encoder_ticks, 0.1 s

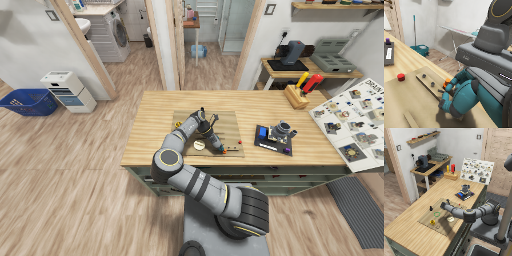R joints -72 77 -73 103 34 85 158, 375 -3 32, 15 -51 -85, -96 -28 0, 0, tips 14 29 90, 16 45 92, 5 36 57. Torso joints 592. Base. Head 0 53. Camera 14 160 676, 60 0 -80, 0 -100 0
1224,2923,1222,3221,2438,3016,3845,0,14,29,90,16,45,92,5,36,57,592,0,0,2048,2047,2650

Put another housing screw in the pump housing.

1259,2910,1197,3224,2411,2999,3801,1,15,30,89,16,43,90,5,36,57,592,0,0,2048,2049,2650
